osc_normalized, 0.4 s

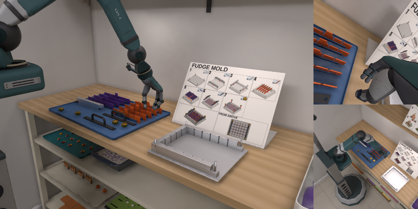R 509 -251 948, -24 8 -97, 87 -42 -25, 28, tips 15 26 124, 24 68 126, 6 69 125. Base. Camera -267 -925 1309, 73 60 -33, 63 -77 0

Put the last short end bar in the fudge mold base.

[0.098, 0.303, 0.013, -0.043, 0.239, 0.612, 0.43, 0.000, 0.000, 0.000, 0.000, 0.000, 0.000, 0.000, 0.000, 0.000, 0.000, 0.000, 0.000]
